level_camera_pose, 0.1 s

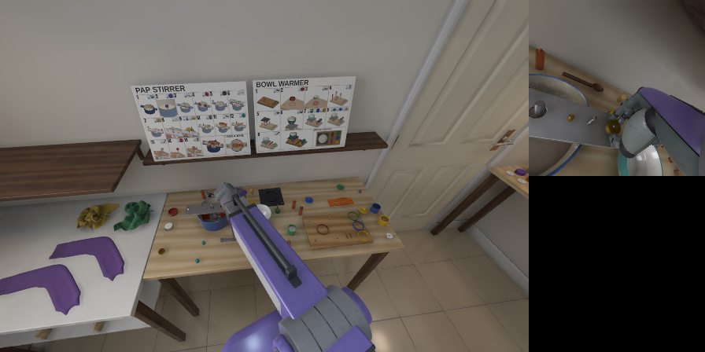R -139 785 634, 0 100 0, 24 0 97, 17, tips 8 31 121, 25 62 123, 7 64 122, -8 28 67, -17 30 58. Base. Camera 892, 0 69 73, 100 0 0
R465696408500600500524500597017t500500500i500500500m500500500r500500500l500500500 B500500500

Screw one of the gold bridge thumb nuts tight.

R465696408500600500524500597002t511515495i498492498m499493497r500500498l501501500
